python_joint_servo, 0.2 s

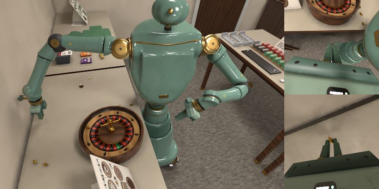R joints 32 102 -90 73 137 -40 53, 139 -743 891, 0 -11 -99, -100 -3 0, 13. L joints 42 44 -59 128 98 -79 -8, 310 44 987, -9 -65 -75, -99 15 0, 4. Torso joints 395. Base. Camera 913 -245 1754, -72 11 -68, 12 99 3
right.servo_j([0.555, 1.784, -1.576, 1.271, 2.395, -0.692, 0.928])
right.gripper.move(0.013)
left.servo_j([0.740, 0.762, -1.032, 2.235, 1.713, -1.380, -0.135])
left.gripper.move(0.004)
torso.move(0.395)
base.move(0.000, 0.000, 0.000)

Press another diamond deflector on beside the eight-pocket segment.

right.servo_j([0.530, 1.866, -1.491, 1.433, 2.271, -0.698, 0.982])
right.gripper.move(0.000)
left.gripper.move(0.007)
